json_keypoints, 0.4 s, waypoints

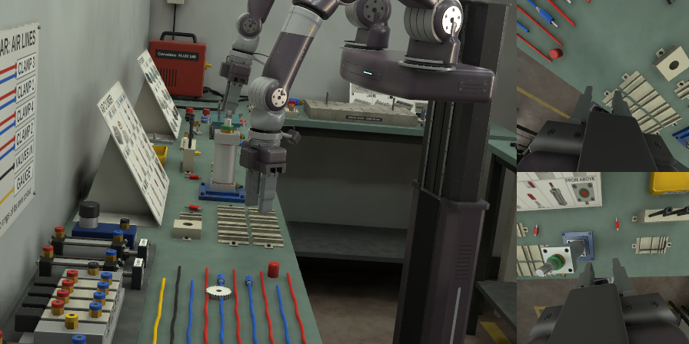R 415 -217 216, 16 0 -99, -7 -100 -1, 35. L 474 339 110, 0 0 -100, 34 -94 0, 39. Base. Camera 931 1868 543, -27 -93 -22, -96 26 9
{"right": {"points": [396.3, -216.7, 334.9, 417.3, -189.2, 216.7, 413.6, -244.5, 216.2]}, "left": {"points": [474.4, 339.0, 230.2, 484.2, 311.0, 110.2, 464.2, 366.1, 110.1]}, "base": [0.0, 0.0, 0.000]}

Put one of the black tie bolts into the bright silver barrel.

{"right": {"points": [468.7, -353.4, 314.0, 480.2, -329.6, 194.2, 461.0, -377.3, 193.9]}, "left": {"points": [473.2, 338.5, 230.9, 483.2, 310.6, 110.9, 463.2, 365.8, 110.8]}}
